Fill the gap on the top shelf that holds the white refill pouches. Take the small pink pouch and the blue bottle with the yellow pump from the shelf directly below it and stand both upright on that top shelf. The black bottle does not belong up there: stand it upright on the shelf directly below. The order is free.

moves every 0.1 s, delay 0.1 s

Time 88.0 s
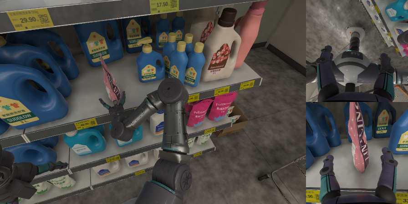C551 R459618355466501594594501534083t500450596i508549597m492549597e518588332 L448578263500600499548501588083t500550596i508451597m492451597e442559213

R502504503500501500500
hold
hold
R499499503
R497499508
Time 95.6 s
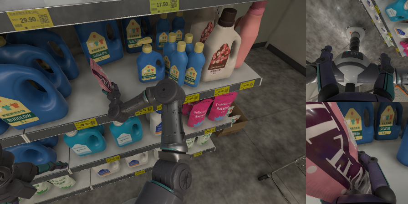C551 R453619375467501594594500533007t500480595i508496595m492499595e515589333 L448578263500600499548501588083t500550596i508451597m492451597e442559213

hold
R500498499t500526488
hold
Rm500479484
hold
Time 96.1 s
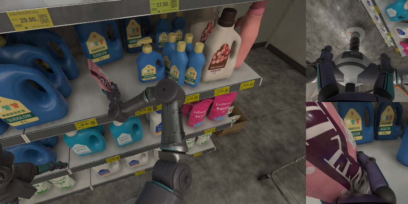C551 R453618375467501594594500533005t500480594i508494595m492497596e515589333 L448578263500600499548501588083t500550596i508451597m492451597e442559213

hold
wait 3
Rt500522492i500490492m500487490
Rt500512498i500507499m500504498
Rt500503501i500521501m500518500
Rt500503501i500520500m500517499
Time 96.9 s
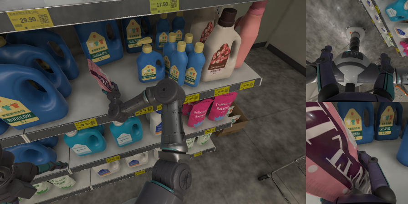C551 R453618375467501594594500533013t500479595i508501597m492504598e515589333 L448578263500600499548501588083t500550596i508451597m492451597e442559213

Rt500505500i500516499m500513498
Rt500505500i500511499m500508498
Rt500504500i500506500
Rt500504499i500497500m500497500
Rt500510496i500488498m500489498
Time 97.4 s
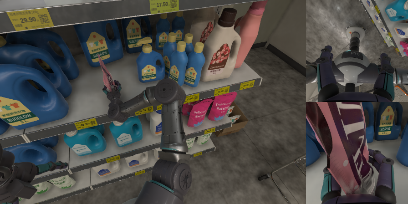C551 R453618375467501594594500533028t500482596i508522596m492521596e515589333 L448578263500600499548501588083t500550596i508451597m492451597e442559214

Rt500499500i500500501m500501501
Ri500500501m500499501
Rt500505499i500498500m500498500
Rt500513496i500491498m500491498
Rt500515495i500489497m500489497
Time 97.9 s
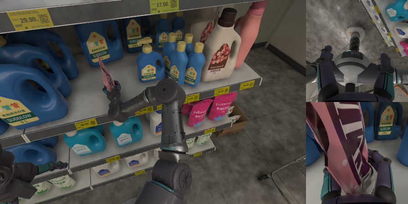C551 R453618375467501594594500533024t500483596i508518597m492518597e515589333 L448578263500600499548501588083t500550596i508451597m492451597e442559214

Rt500512496i500492498m500491498
Rt500508498i500494499m500494499
Rt500509497m500493499
Rt500515494i500490497m500489497
Rt500517493i500488496m500487496
hold
Rt500513494i500490497m500490497
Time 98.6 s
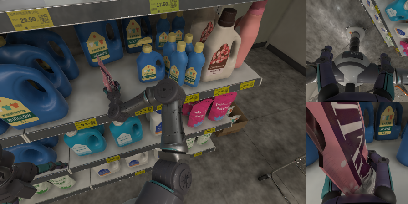C551 R453618375467501594594500533016t500487596i508514596m492515596e515589333 L448578263500600499548501588083t500550596i508451597m492451597e442559213

Rt500510496i500493498m500492498
Rt500507498i500495499m500495499
Rt500505498i500497499m500497499
R500498500t500504498i500497499m500497499
R500496499t500504498i500497499
R500493499t500506498
R501490499t500510497i500493498m500493498
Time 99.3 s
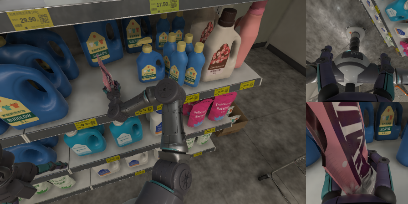C551 R453618375467501594594500533020t500484596i508515597m492516597e515589333 L448578263500600499548501588083t500550596i508451597m492451597e442559213

R501488498501500500500t500515495i500490497m500489497
R501489498t500516493i500489496m500487496
R500490499t500513494i500491497m500489497
R500492499t500509496i500494498m500493498
R500494499t500506498i500496499m500495499
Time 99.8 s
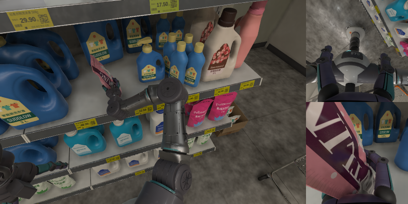C551 R454613374467500594594499533013t500489595i508513596m492514597e517587332 L448578263500600499548501588083t500550596i508451597m492451597e442559213

Rt500504499i500497500m500496499
Rt500504499i500498500m500497499
Rt500504499
Rt500504499i500498499m500496499
Rm500496499
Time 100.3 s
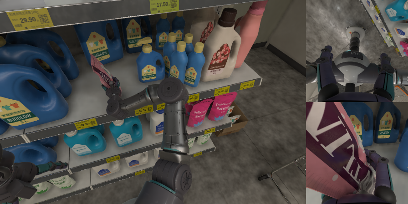C551 R454612374467500594594499533019t500485597i508515597m492517597e518587332 L448578263500600499548501588083t500550596i508451597m492451597e442559213

hold
hold
R500498499500500501500
R501497497t500511496i500492498m500491498
R501496494499500502500t500518492i500487496m500485496
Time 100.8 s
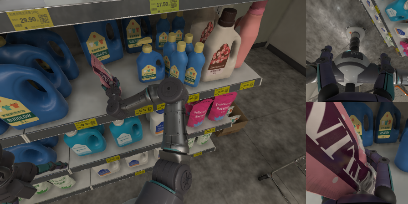C551 R454612374467500594594500533020t500485597i508516597m492517597e518587332 L448578263500600499548501588083t500550596i508451597m492451597e442559213

R501495491498500503500t500524487i500482493m500480493
R501493489498500504500
R502493487498500504500t500518490
R502493485498500504500t500513493i500488495m500487495
R501492483498499505500t500510495i500491496m500490496
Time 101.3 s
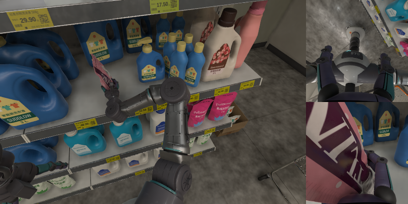C551 R454610369467501594594506533008t500493594i508511596m492512596e519586331 L448578263500600499548501588083t500550596i508451597m492451597e442559213

R500491482498499505500t500508496i500492497m500491497
R499491481498499504500t500508497i500493498m500492498
R499492481498499503500t500508497i500493498m500492498
R499492480499499503500t500510496i500492497m500491497
R499492480499499503500t500510496i500492497m500491497
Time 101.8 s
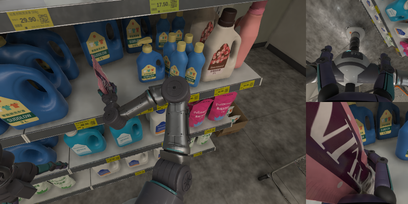C551 R454606359465502594593515534013t500489596i508513597m492514597e520584330 L448578263500600499548501588083t500550596i508451597m492451597e442559213

R498492480499498503500t500509496i500493497m500492497
R497491479499498503500t500508497i500494498
R496491479498498503500m500492498
R494492479498498502500t500509496i500492497m500491497
R494492480499497502500t500511495i500490497m500489497
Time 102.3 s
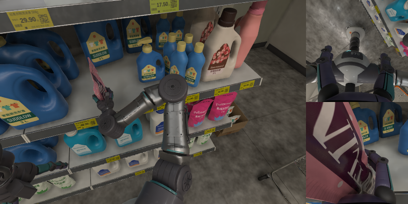C551 R452602349462502593591520537014t500489596i508514597m492515597e517581329 L448578263500600499548501588083t500550596i508451597m492451597e442559213

R494492480499497502500
R494493481499497502500
R493494482
R493495484500498501500
R494495485500497501500t500510496i500491497m500490497
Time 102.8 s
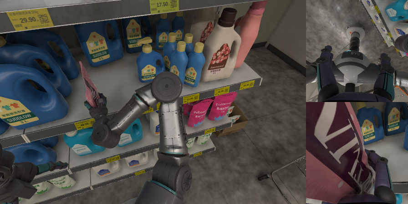C551 R448599338458503591588524541013t500490595i508513597m492515597e511576326 L448578263500600499548501588083t500550596i508451597m492451597e442559213

R495496486499497501500
R495496488t500509496i500492497
R495496490500498500500
R496496492t500509497m500491498
hold
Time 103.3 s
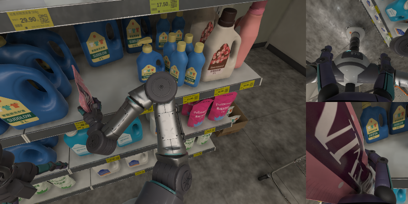C551 R446597332454503589586525544014t500489596i508514597m492515597e507573324 L448578263500600499548501588083t500550596i508451597m492451597e442559213

R500499498
R500499499
Rt500508497i500492498m500491498
Rt500507498i500493498m500492498
R500498500t500506498i500494498m500493498 L500499499
R500495500t500505498m500493498e501499502 L500496499e500497500
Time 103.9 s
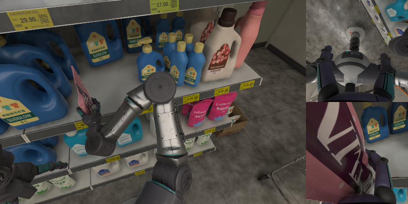C551 R445597331453503588586525545015t500489596i508515598m492516597e506573323 L448578263500600499548501588083t500550596i508451597m492451597e442559213

R500492500t500505498i500495498m500494498e501495502 L500493500e500493500
R501489499t500504498e500490501 L501490500e500489500
R501486499t500506498i500493498m500493498e500486500 L501487499e500486500
R500483499t500510496i500490497m500489497e500483500 L500483499e500483500
R500480500t500515494i500487495m500486496e500480500 L500480500e500481500
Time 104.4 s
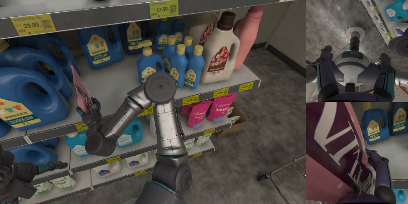C551 R445597331453503588586525545018t500487596i508516598m492517597e506572323 L448578263500600499548501588083t500550596i508451597m492451597e442558213

R500477500t500517492i500485494m500484495e501478500 L501478500e500479501
R501474499t500515493i500486495e502477499 L501475499e501478501
R501473499t500511495i500489496m500488496e503477499 L500474499e503478501
R500474499t500507497i500492497m500491497e503478500 L500476499e502479501
R500477500t500506498i500493498m500492498e501480500 L500478500e500480501
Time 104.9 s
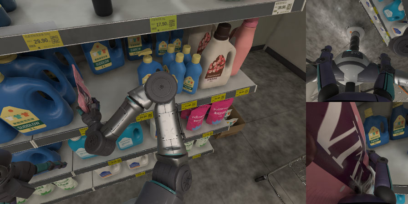C551 R445596331453503588586525545011t500492595i508513597m492514597e507573323 L448577263500600499548501588083t500550596i508451597m492451597e442559214

R500479500t500505498i500494498m500493498e500480500 L500480500e500479500
R500479500e500479500 L500480499e500479499
R501478499t500505498i500494498m500493498e501479500 L501479499e500479500
R501477499e501479500 L501478499e500479501
R500479499t500506498i500493498e500479500 L500479500e500479500
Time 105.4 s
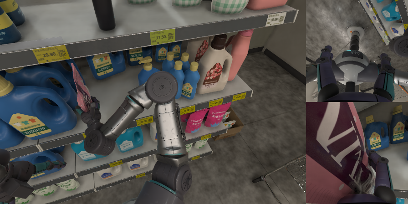C551 R445595331453503588586525545015t500489596i508515598m492516597e507573323 L448576263500600499548501588083t500550596i508451597m492451597e443559214

R500478500t500508497i500491497m500491498e500479500 L500479500e500479500
R500478500t500510496i500490497m500489497e501479500 L500479499e499479500
R501477499t500511496e501478500 L501478499e500479500
R501478499e500479500 L501479499e500479500
R500479499e500479500 L500480500e500479500
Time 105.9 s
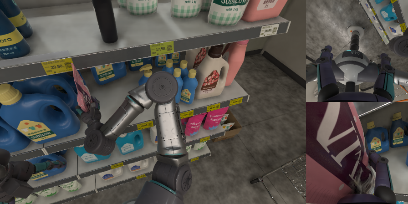C551 R445595331453503588586525545015t500489596i508515598m492516597e507572323 L448576263500600499548501588083t500550596i508451597m492451597e443558214

R500479499t500508496e500479500 L500480500e499480500
R500477500t500507497i500491497m500491498e501479500 L500478499e500479500
R501477500t500506497i500492497e501479500 L500478499e500479500
R501478499t500506498m500492498e500479500 L501479499e500479500
R500479499e500479500 L501480499e500479500
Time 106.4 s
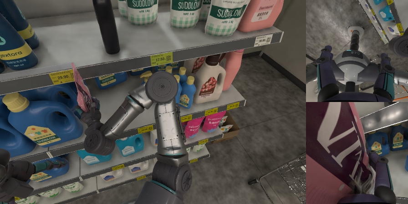C551 R445595331453503588586525545014t500490596i508515598m492516597e507572323 L448576263500600499548501588083t500550596i508451597m492451597e443558214

R500480499t500507497e500479500 L500480499e500479500
R500478499t500509497i500491497m500490498e501479500 L500478500e500479500
R500477499e501479500 L501478500e500479500
R501477500e501478500 L501478499e500479500
R501478500e501479500 L500479499e499479499
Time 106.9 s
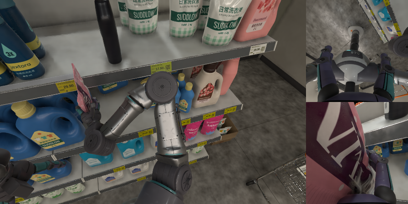C551 R445595331453503588586525545015t500489596i508515598m492516597e507573323 L448576263500600499548501588083t500550596i508451597m492451597e443559214

R500478499t500507497i500492497m500491497e500479500 L500479499e500479500
R500479499t500506498i500493498m500492498e500479500 L500480500e500480500
R500479499t500505498m500493498e501479500 L501480500e500479500
R501478499t500505498i500494498e501479500 L501479499e500479500
R501478499t500504498i500494498m500493498e501479500 L500479499e500479500
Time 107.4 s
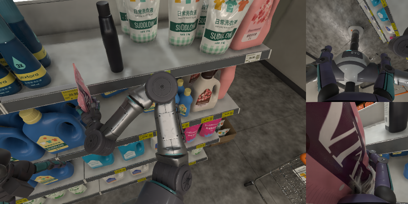C551 R445595331453503588586525545015t500489596i508515598m492516598e507572323 L448577263500600499548501588083t500550596i508451597m492451597e443558214

R500477500e501479500 L500478499e500479500
R500477500t500506498i500493498e501479500 L501478499e500479500
R500478499t500510496i500490496m500489497e501479500 L501479499e500479500
R501479499t500513495i500488496m500487496e500479500 L500480500e500480500
R501479499t500514494i500487495e500479500 L500479500e500479500
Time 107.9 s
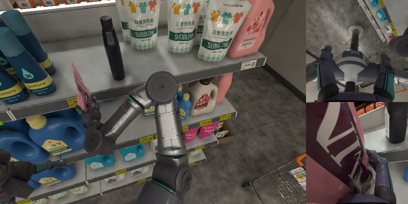C551 R445595331453503588586525545017t500488596i508515598m492517598e507573323 L448576263500600499548501588083t500550596i508451597m492451597e443559214

R500478499t500512495i500488496e500479500 L500479499e499479500
R500478499i500490496e500479500 L501479499e499479499
R500480500t500508497i500491497m500490497e500479500 L501481499e499479499
R501483500t500506498i500493498m500492498e499480501 L500483499e498480498
R501486499t500505498i500494498e498483501 L500486499e498483498
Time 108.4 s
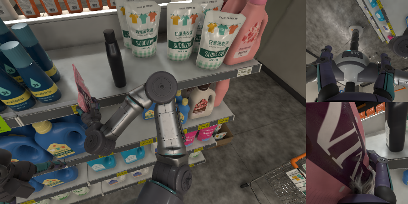C551 R445596331453503588586525545012t500491595i508514597m492515597e506573323 L448577263500600499548501588083t500550596i508451597m492451597e442559214

R500489499t500505498m500493498e499488500 L500490500e499488499
R500492499t500504498i500495498m500494498e500493500 L500494500e500494500
L501496499
Rt500507498i500493498m500492498 L501498499
Rt500511496i500489496m500488497
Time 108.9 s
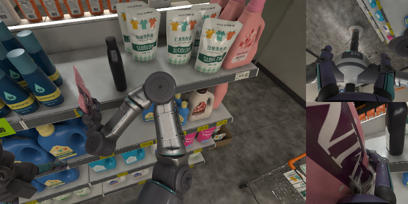C551 R445597331453503588586525545017t500488596i508516598m492517597e506573323 L448578263500600499548501588083t500550596i508451597m492451597e442559213

Rt500515493i500485495m500484495
hold
Rt500512494i500487495m500486495
Rt500508497i500491497m500490497
Rt500505498i500494497m500493498
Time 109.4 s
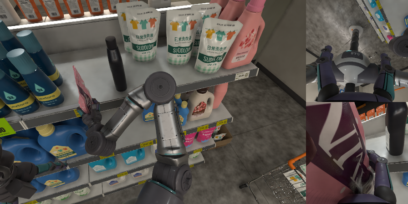C551 R445597331453503588586525545011t500491595i508513597m492514597e506573323 L448578263500600499548501588083t500550596i508451597m492451597e442559213

R499498501t500504499i500495498m500494498
R498498504t500503499i500495498m500494498
R497498507500500499500
R497497509500501499500t500508497i500492497m500491497
R496497510500501499500t500511496i500490497m500489497
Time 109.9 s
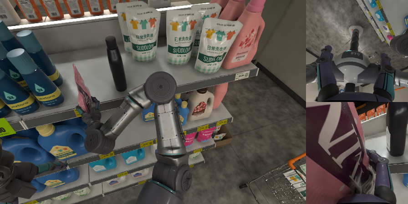C551 R444597333453503588586524545016t500488596i508515598m492517597e506574324 L448578263500600499548501588083t500550596i508451597m492451597e442559213

R495497512501501499500t500513495i500488496m500487496
R494498513501501498500
R493499515t500510495i500489496
R493498517500501499500t500507497i500492497m500490497
R493498518500501498500t500505498i500493498m500492498
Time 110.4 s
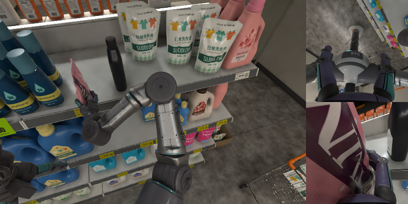C551 R442596339455504589588522543013t500491596i508514597m492516597e507575325 L448578263500600499548501588083t500550596i508451597m492451597e442559213

R493498519500501498500t500504498i500494498m500493498
R493498520500501498500t500504498i500494498
R492498520500502498500t500505498m500493498
R492498520t500509497i500491497m500490497
R491498520500501499500t500513495i500488496m500487496
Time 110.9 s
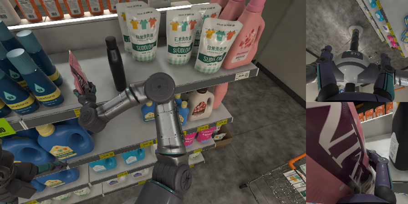C551 R437596351458505590589518541016t500488596i508515598m492516597e506576326 L448578263500600499548501588083t500550596i508451597m492451597e442559213

R491499521500502498500t500514494i500487495m500486495
R490499521500502498500m500487496
R490499522500502498500t500509496i500490496m500489497
R490500521t500506498i500492498m500492498
R491501520500502499500t500505498i500494498m500493498
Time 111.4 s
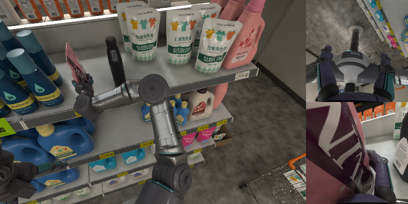C551 R432596362460507592591516538012t500491595i508514597m492515597e502578326 L448578263500600499548501588083t500550596i508451597m492451597e442559213

R492500519500502499500t500504498i500494498m500494498
R493500518500501499500t500504498i500495498
R494501515500501499500t500504499m500494499
R495501513t500508497i500492497m500491497
R496502511500500499500t500512495i500488496m500488496
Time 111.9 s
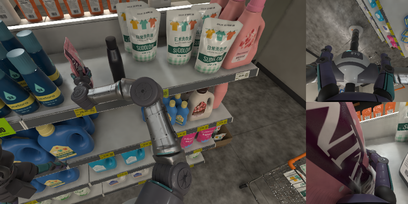C551 R427597373464508593593514535017t500488596i508515598m492517597e497581326 L448578263500600499548501588083t500550596i508451597m492451597e442559213

R496506509t500513495m500486496
R497509507t500512495m500487496
R498510506500500499500
R498508504t500508497i500491497m500490497
R499507503t500506498i500493498m500492498
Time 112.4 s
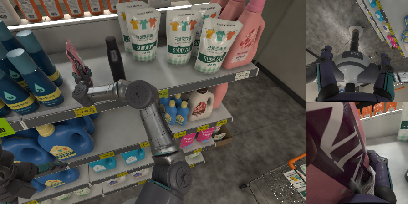C551 R425601378464508593593513535013t500490596i508514597m492515597e493584326 L448578263500600499548501588083t500550596i508451597m492451597e442559213

R500504501499500500500t500505498i500494498m500494498
R500501500t500504498i500495498
Rt500504498i500495498m500495498
Rt500504499
Rt500509497i500492497m500491497
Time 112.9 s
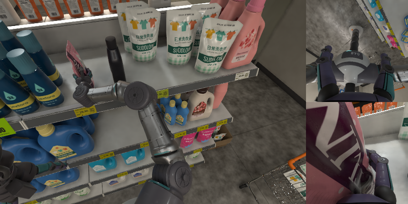C551 R424604380464509593593512535017t500488596i508515598m492516597e492585326 L448578263500600499548501588083t500550596i508451597m492451597e442559213

Rt500513495i500489496m500488496
Rt500515493i500487495m500486495
Rm500486496
Rt500511495i500489496m500488496
Rm500489497
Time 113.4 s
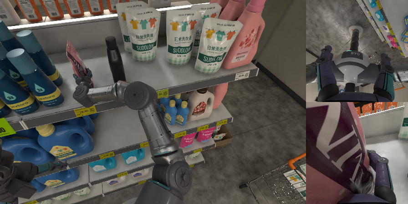C551 R424604380464509593593512535012t500491595i508514597m492515597e492585326 L448578263500600499548501588083t500550596i508451597m492451597e442559213

Rt500509496i500491497m500490497
hold
Rt500508497i500492497m500491497
hold
Rt500507498i500492498m500492498
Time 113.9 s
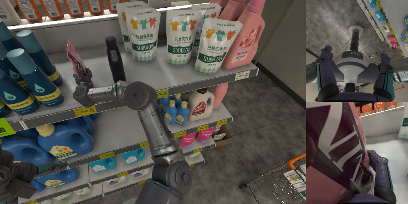C551 R424604380464509593593512535013t500490595i508514597m492515597e492585326 L448578263500600499548501588083t500550596i508451597m492451597e442559213

R501500499i500493498
R501502499t500506498m500492498
R501504498t500506498i500494498m500493498
R501505498t500505498i500495498m500494498
R501505499t500504498
